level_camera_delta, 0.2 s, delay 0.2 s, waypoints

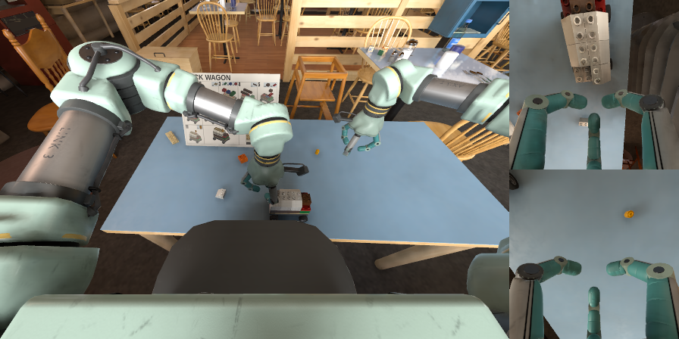R 343 434 434, 0 100 0, 69 0 73, 40, tips 0 -28 133, 24 14 133, -25 14 133. L 28 441 263, 0 100 0, 38 0 -93, 24, tips 0 20 133, 17 -10 133, -17 -10 133. Base. Head 0 52. Camera 1282, 0 79 62, 100 0 0

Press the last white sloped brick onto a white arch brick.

R500500500500500500499t500500500i500500500m501500500 L471501509500460500501t500499501i500500500m500500500 B500500500 E501500
